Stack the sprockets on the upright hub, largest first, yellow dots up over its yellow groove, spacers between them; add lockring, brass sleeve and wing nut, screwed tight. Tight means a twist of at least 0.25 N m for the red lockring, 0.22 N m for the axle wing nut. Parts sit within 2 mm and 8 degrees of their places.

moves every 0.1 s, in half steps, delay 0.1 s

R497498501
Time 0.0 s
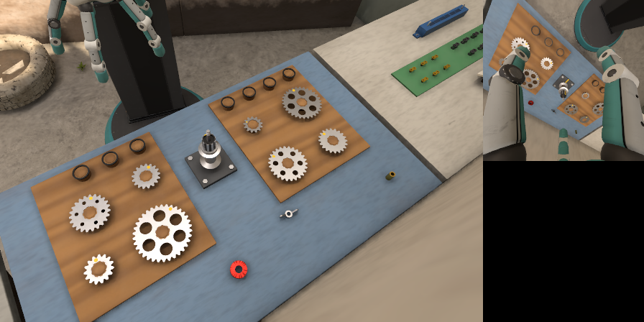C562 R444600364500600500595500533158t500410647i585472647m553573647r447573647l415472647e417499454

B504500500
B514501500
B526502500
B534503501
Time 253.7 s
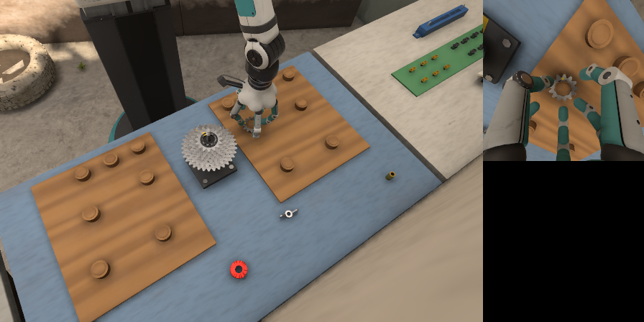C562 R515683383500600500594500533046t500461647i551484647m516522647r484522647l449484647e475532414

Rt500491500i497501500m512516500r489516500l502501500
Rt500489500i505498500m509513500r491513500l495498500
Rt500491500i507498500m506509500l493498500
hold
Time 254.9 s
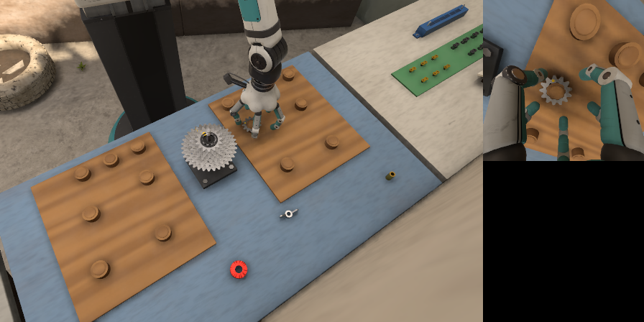C562 R518688385500600500599500516090t500447647i551484647m531543647r469542647l449484647e478535414

R497512501
R498506499
R500502500
R502500501
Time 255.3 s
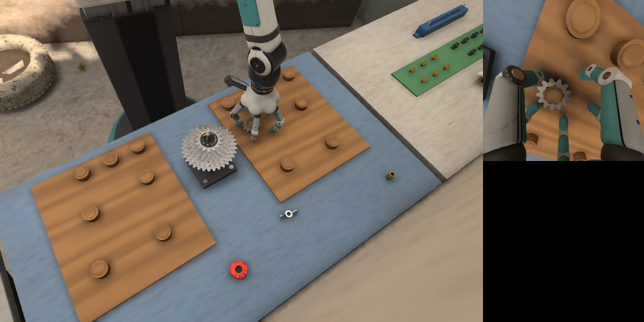C562 R518690385500600500599500514090t500447647i551484647m531543647r469542647l449484647e479537413

R504498501
R504498501
R504498501
R504496501
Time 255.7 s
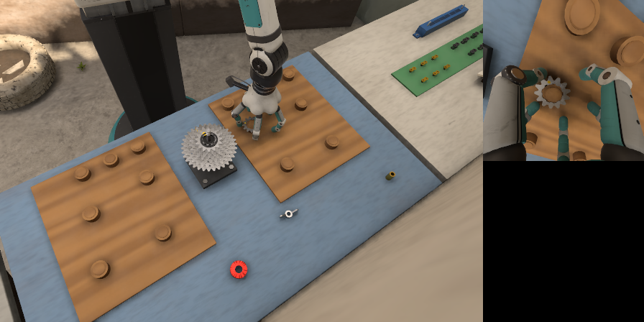C562 R519691385500600500599500514091t500445647i551484647m531543647r469542647l449484647e479538413

R502496501t500502500
Rt500504500
R496498501t500504499
R492496499498498499500t500505499
R489490496498488499500t500505499
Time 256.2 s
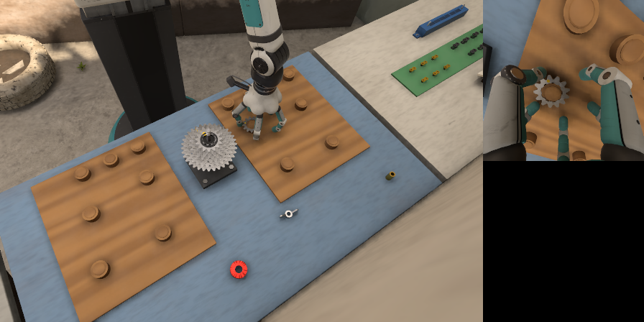C562 R519690385500600500599500514091t500444647i551484647m531543647r469542647l449484647e480538413

R484486492500480500500
R481484489500476500500t500501500
R482484490500476500500t500498501
R487488493500484500500
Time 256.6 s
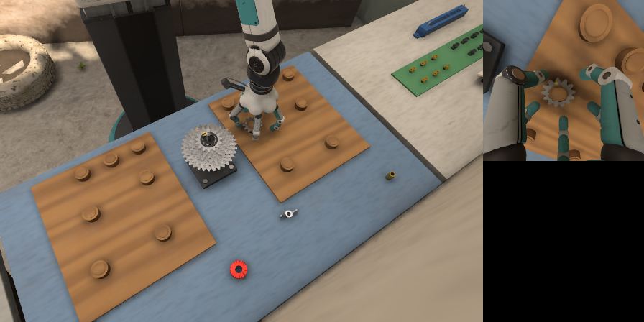C562 R516688383500600500596500527088t500449646i551484647m531543647r469542647l449484647e477536412

hold
hold
hold
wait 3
R497504501500496500500t500504500i496501500m498497500r502497500l503501500
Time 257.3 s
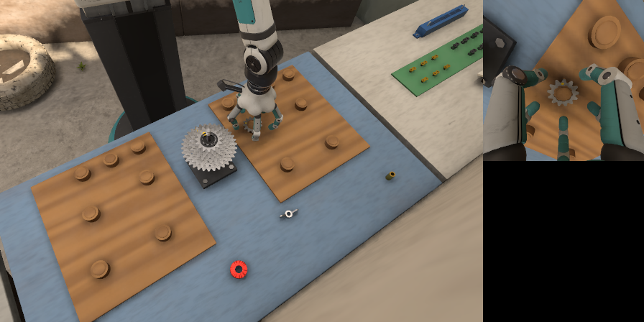C562 R515687382500600500594500533090t500447647i551484647m531543647r469542647l449484647e476535412

R497510503500492500500t500507500i493502500m496494500r504494500l507502500
R497514503500492500500t500510500i490503500m494492500r506491500l510503500
R497512501t500511500i489504500m493491500r507490500l511504500
R497506501t500511500i489504500m493490500r507490500l511504500
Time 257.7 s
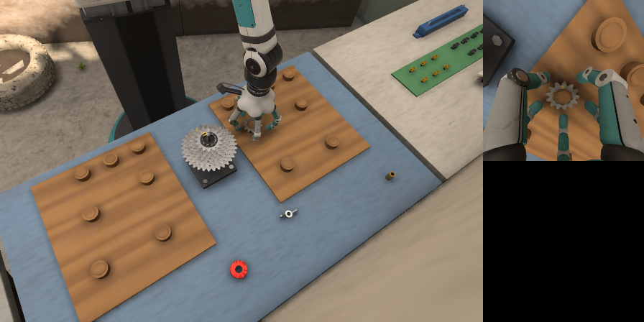C562 R515690383500600500593500538074t500455647i543486647m527537647r474536647l457486647e477536412

Rt500506500i494502500m494491500r504495500l510503500
R497498501t500506500i494502500m497496500r504495500l505502500
Rt500503499i497501499m499499499r502497499l502500499
Rt500504499i496501499m499498499r503496499l503501499
Rm498497499r503496498
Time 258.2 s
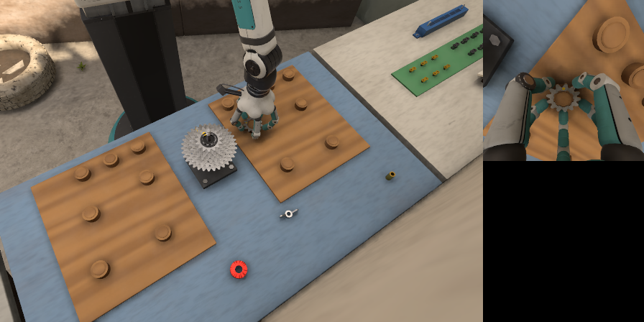C562 R515690383500600500593500538055t500464647i534489647m521529646r479529647l466489647e478537411

Rt500502499
hold
Rm499498499r502497499
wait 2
R497484501
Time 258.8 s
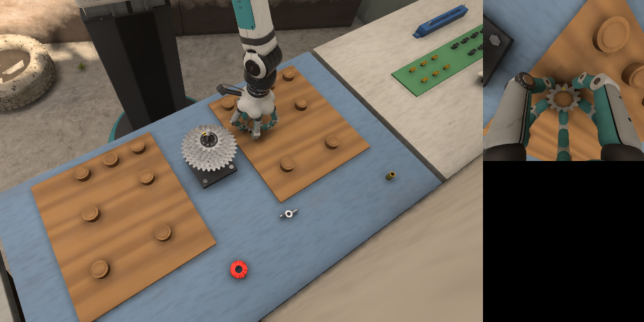C562 R515690383500600500593500538054t500464647i534489647m521528646r480528647l467489647e478537411

R497468501500502500500
R496446499500508500500
R491430495500514500500
R478418479500522500500
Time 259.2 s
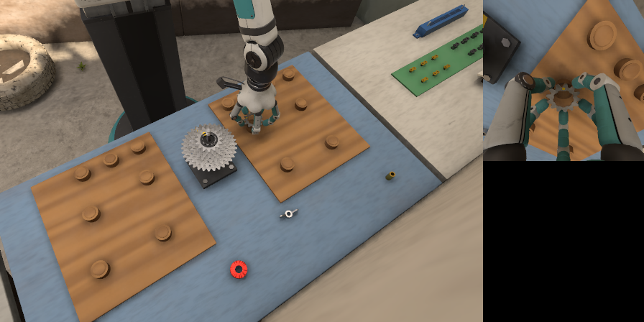C562 R515682382500600500594500534054t500464647i534489647m521528646r480528647l467489647e475532413

R461414465500528500500
R451414453500532500500
R444418448500534500500
R443420444500534500500
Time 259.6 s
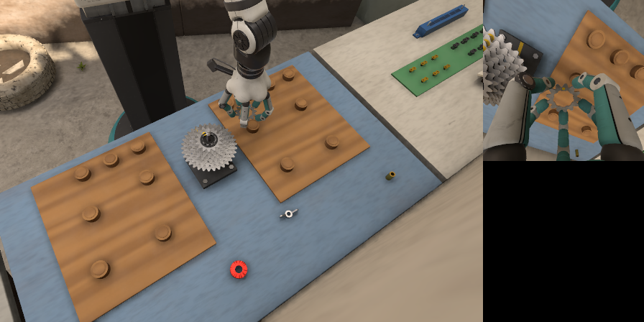C562 R507664374500600500599500513054t500464647i534489647m521528646r480528647l467489647e464521416

R442422443500536500500
R437432439501536503500i496501499m498499500
R433446436501534503500
R437476437500532500500
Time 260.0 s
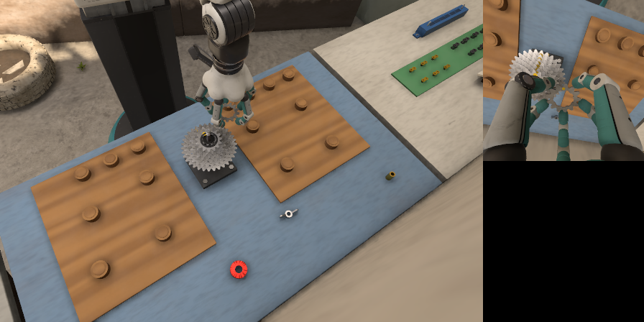C562 R494649361500600500599500487054t500464647i534489647m521528646r480528647l467489647e451513417

R445508445498530499500
R463542466499526502500
R482560485499518502500
R493556495500510500500
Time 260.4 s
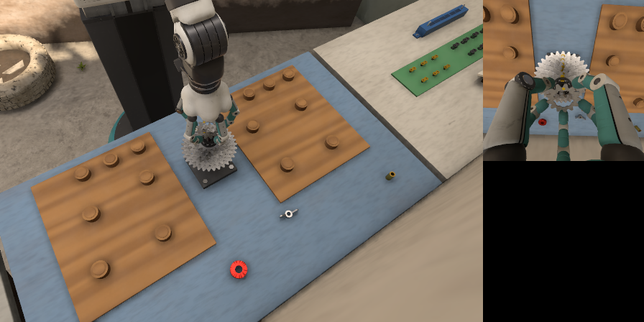C562 R485653351500600501594500467054t500464647i534489647m520528646r479528647l467489647e447515411

R497538501498504499500
R497516503
hold
hold
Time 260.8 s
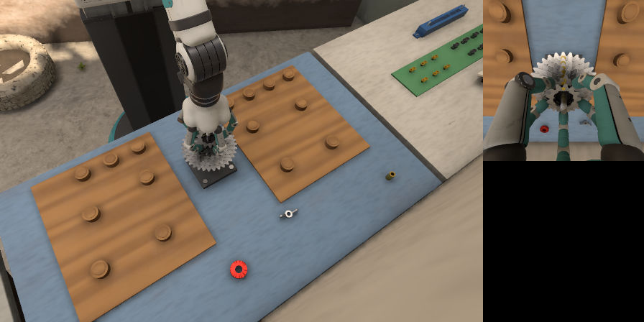C562 R484661351500600500593500464054t500464647i534489647m520528646r479528647l467489647e450519406

hold
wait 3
R499500502503500499500
R499502502503498499500
hold
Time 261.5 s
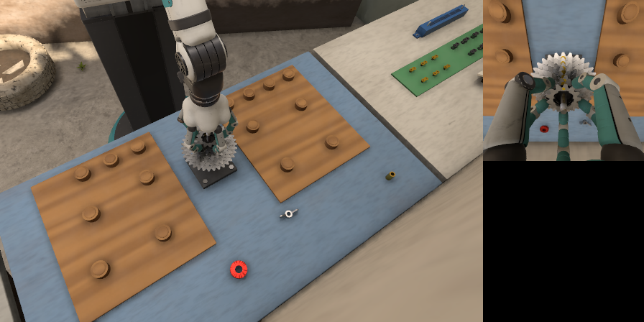C562 R485661351500600500593500464054t500464647i534489647m520528646r479528647l467489647e450519406

hold
Rt500503499m499498499r502497499
Rt500502500
hold
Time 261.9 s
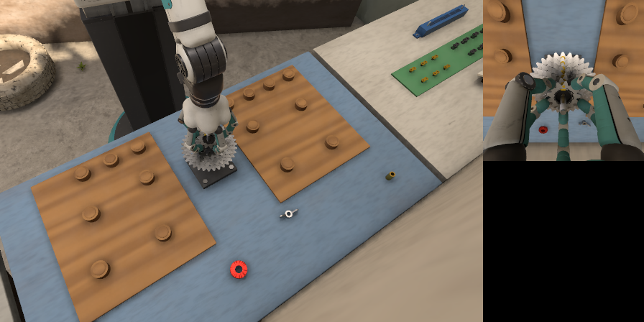C562 R485661351500600501594500465051t500466646i532490646m519527646r480527646l468490646e450520406

hold
hold
Rt500501500i499500500m500499500r501499500l501500500
Rt500501500i499500500m499500500r501500500l499500500
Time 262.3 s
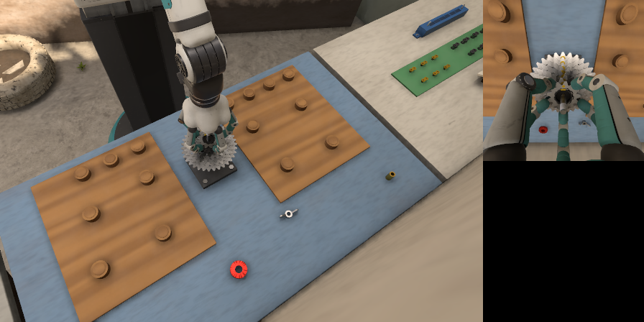C562 R485661351500600501594500465052t500466647i532490646m520527646r480527647l468490646e450520406

Rt500499500i501500500m500501500r500501500
Rm501501500r499501500
Rt500499500i502499500m501501500l499499500
Rt500498500i503499500m501502500r499501500l498499500
Rt500494500i507498500m503505500r497505500l495498500
Rt500490500i510496500m505507500r495507500l492498500
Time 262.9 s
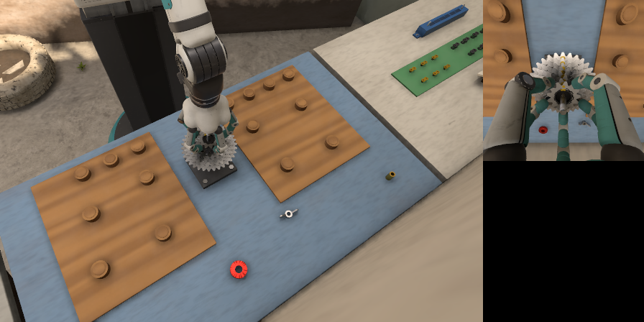C562 R485661351500600501594500465056t500463647i534489646m521529646r479529647l466489647e450520406

Rt500493500i508497500
Rt500497500i504499501
Rl498499500
hold
Ri499500500
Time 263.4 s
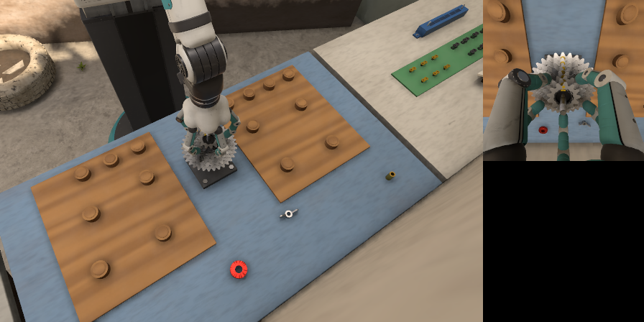C562 R485661351500600501594500465072t500456647i542486647m525536646r474535647l458486647e450520406

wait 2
R496498501500486500500
R496496499497470501500
R496496499497464501500
R496496501498464499500
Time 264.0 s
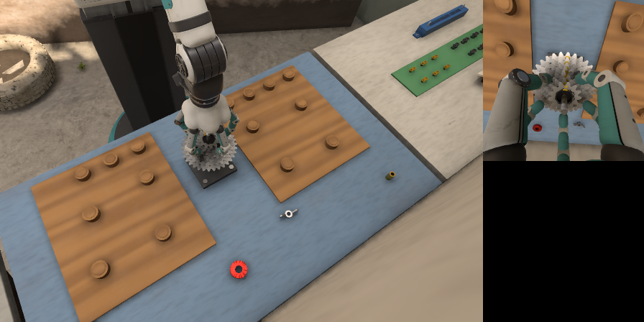C562 R484661351500600500598500478072t500456647i542486647m525536646r474535647l458486647e450520406

R494496500500464500500
R494496498500464500500
R496498499500464500500
R496498501500466500500
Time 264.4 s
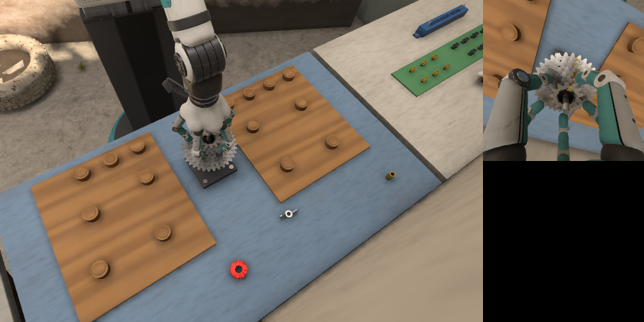C562 R484660350500600500600500505072t500456647i542486647m525536646r474535647l458486647e450519406

R496498501500478500500
hold
R494500498
R493500495
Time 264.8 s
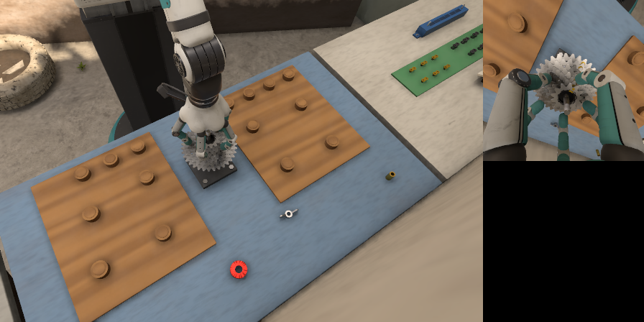C562 R484660350500600500598500518072t500456647i542486647m525536646r474535647l458486647e450519406

R493498495
R494498498
R494498498
hold
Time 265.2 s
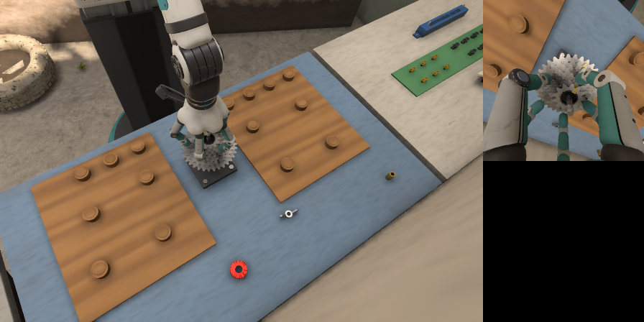C562 R483661349500600500598500518072t500456647i542486647m526536646r474535647l458486647e449520406

R496498501m500500501
R497498501m500499501
R506498508
R511498517
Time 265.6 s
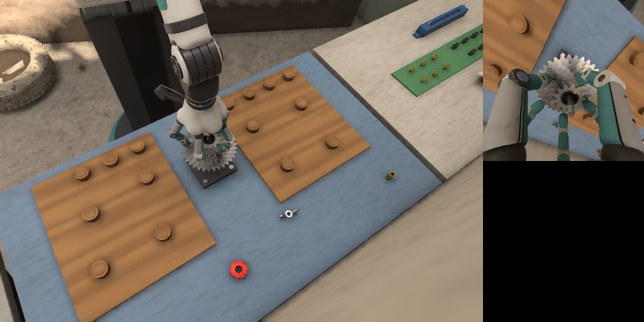C562 R483661349500600500598500518073t500456647i542486647m526536647r474535647l458486647e449520405

R508498513
hold
hold
hold
R497478501
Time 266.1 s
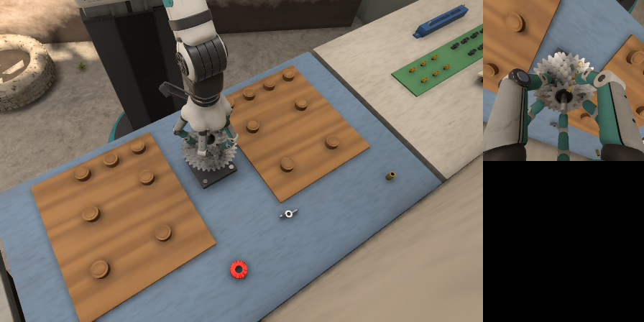C562 R484661351500600500598500518072t500456647i542486647m526535647r474535647l458486647e450519406

R499462502
R499470504
R497488503
hold
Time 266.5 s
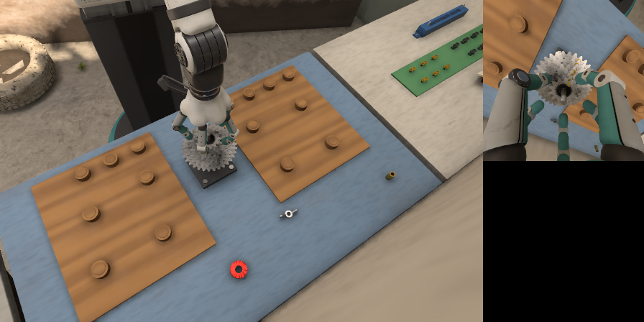C562 R485656351500600500598500518072t500456647i542486647m526535647r474535647l458486647e449517409

hold
hold
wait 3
R496498501 B501501500
R491498501 B501502500
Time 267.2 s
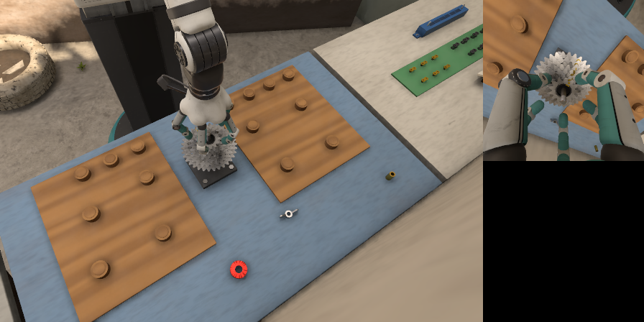C562 R484655351500600500598500518072t500456647i542486647m526535647r474535647l458486647e448517409

R489498502 B502504500
R488498504 B503505500
R486498504 B503506500
R482498502 B503506500
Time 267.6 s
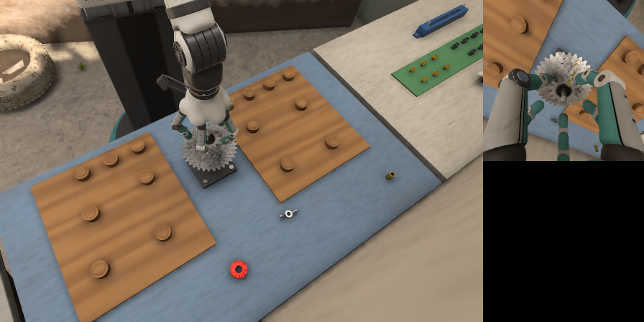C562 R484655351500600500598500518072t500456647i542486647m526535647r474535647l458486647e449516409

R479498505 B504508500
R477498505 B505509500
R477498505 B506510500
R475498506 B506510500
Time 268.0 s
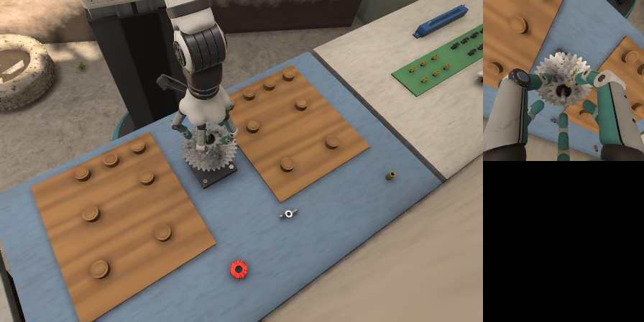C562 R484655351500600500598500518072t500456647i542486647m526535647r474535647l458486647e451515409

R470498506 B507511499
R468498506 B507512499
R468498506 B507513500
R468498508 B507514500
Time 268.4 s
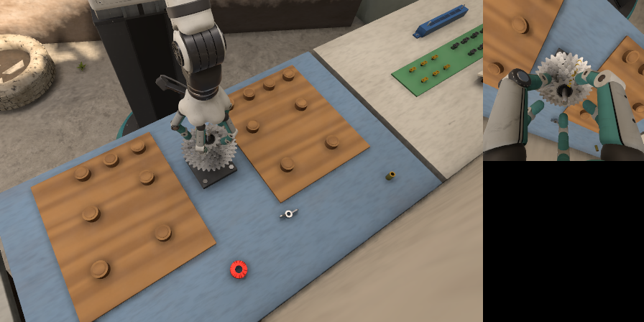C562 R484655351500600500598500518072t500456647i542486647m526535647r474535647l458486647e454514408

R466498507 B508514500
R466500507 B508514500
R466498505 B508514500
R463498508 B508515499
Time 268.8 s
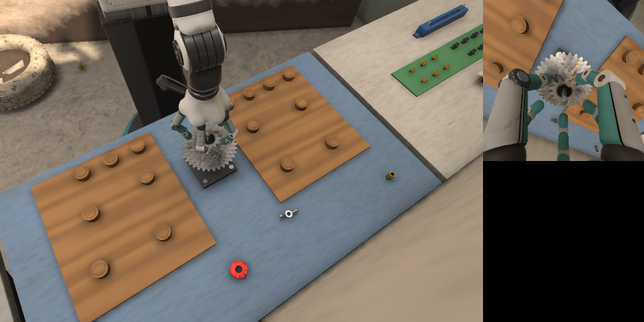C562 R484656351500600500598500518072t500456647i542486647m526535647r474535647l458486647e457512408

R463498508 B509515500
R463498508 B509515500
R464498506 B508515500
R464498506 B508515499
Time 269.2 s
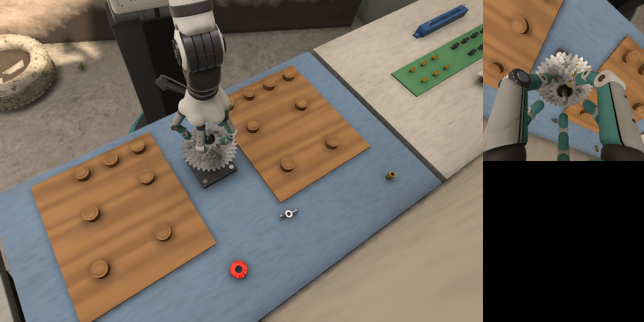C562 R484655351500600500598500518072t500456647i542486647m526535647r474535647l458486647e461511407

R465498509 B508515500
R466498507 B508515500
R466500505 B508514500
R468498508 B508513500
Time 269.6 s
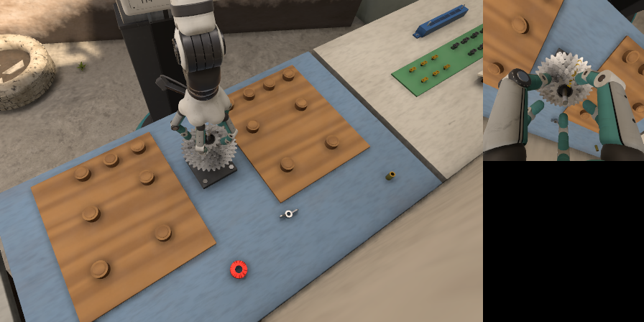C562 R484655351500600500598500518072t500456647i542486647m526535647r474535647l458486647e465510407

R468498506 B507513500
R470498506 B507512499
R472500507 B506511499
R475498506 B506511500
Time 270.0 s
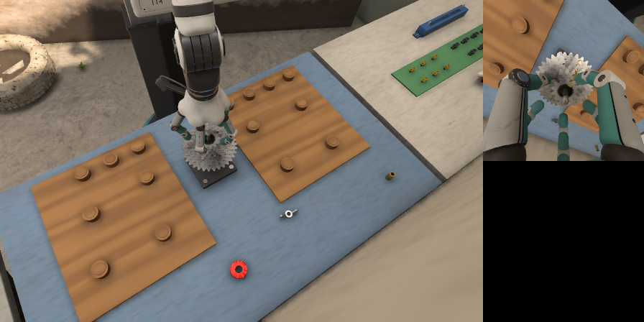C562 R484655351500600500598500518072t500456647i542486647m526535647r474535647l458486647e468509406

R475498504 B505510500
R479498505 B505509500
R480500504 B504508500
R482498504 B504507500
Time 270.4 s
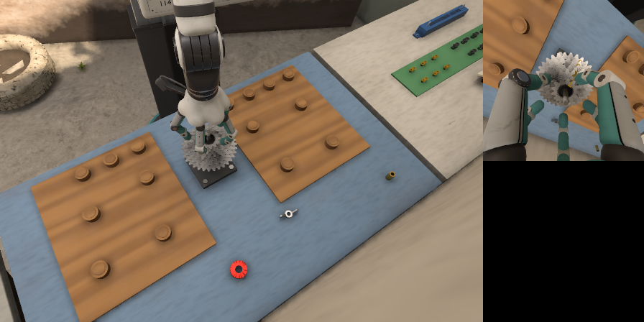C562 R484655351500600500598500518072t500456647i542486647m526535647r474535647l458486647e471508406

R486498504 B503506500
R489498502 B503504500
R490498503 B502503500
R493498502
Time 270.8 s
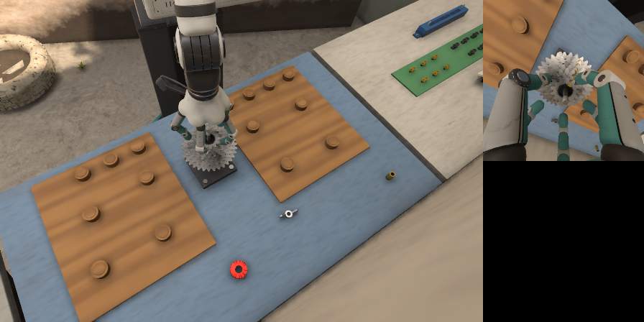C562 R484655350500600500598500518072t500456647i542486647m526535647r474535647l458486647e473508406

R495498502 B501501500
hold
hold
hold
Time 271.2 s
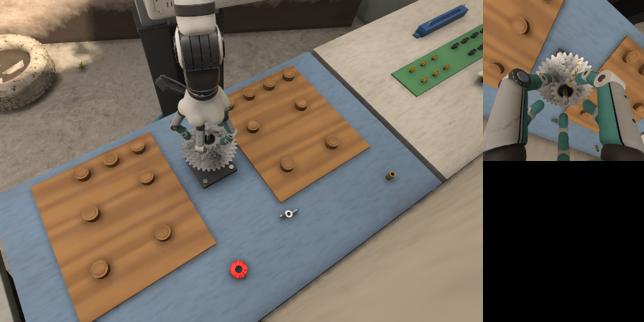C562 R484655350500600500598500518072t500456647i542486647m526535647r474535647l458486647e473508406

hold
hold
Re498504506
R497496501e497508514
Re497512520
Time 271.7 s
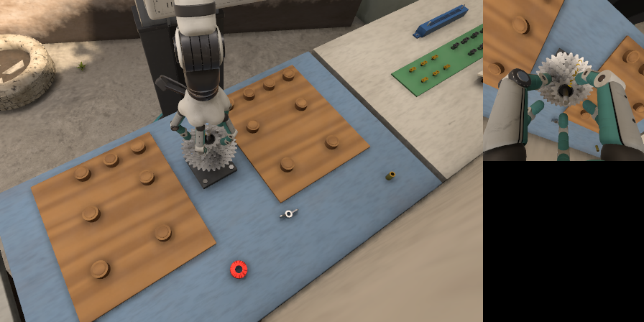C562 R484655350500600500598500518072t500456647i542486647m526535647r474535647l458486647e473508406

Re496518524
Re495522528
Re494524530
Re495524528
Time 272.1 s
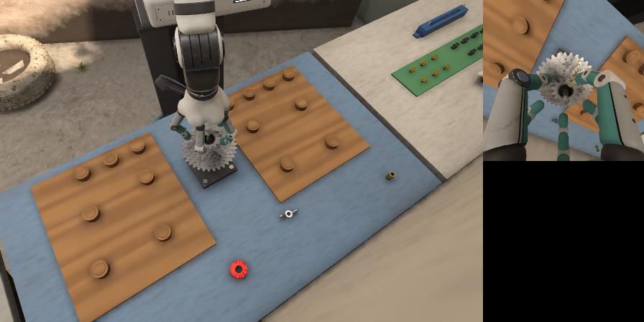C562 R484655350500600500598500518072t500456647i542486647m526535647r474535647l458486647e472512411

R499500502e495524526
Re497520520
Re497514514
hold
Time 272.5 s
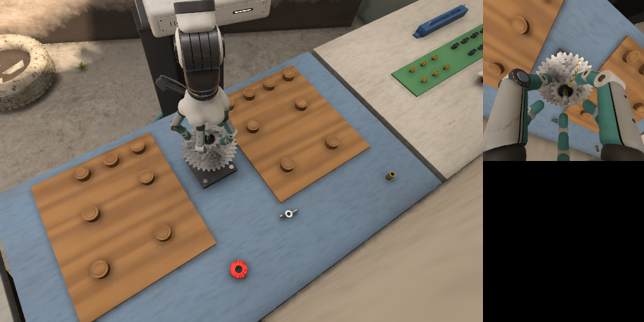C562 R484655350500600500598500518072t500456647i542486647m526535647r474535647l458486647e471516417

hold
R498498499
R498488499
R499476497
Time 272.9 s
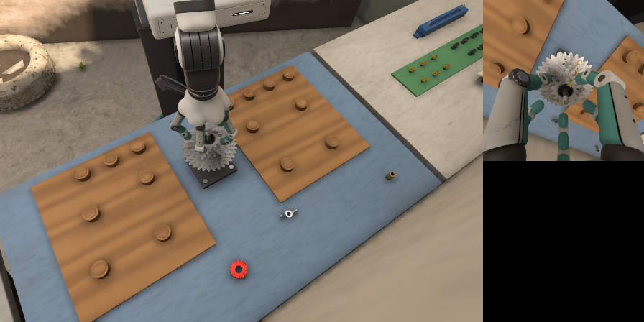C562 R484655350500600500598500518072t500456647i542486647m526535647r474535647l458486647e471517418

R504460482
R511456462
R521474435
R525500416501496498500
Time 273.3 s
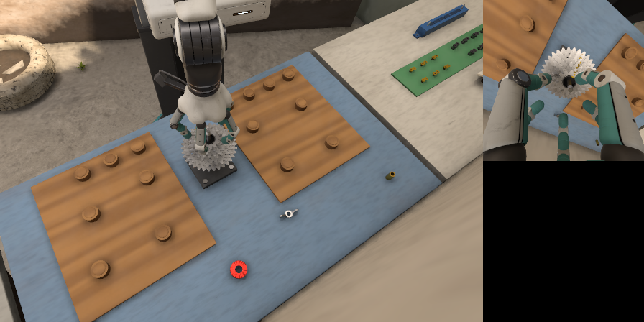C562 R485648346500600500598500518072t500456647i542486647m526535647r474535647l458486647e470516420

R527524405501490498500
R525536405500482500500
R523546409500474500500
R523550411498470499500
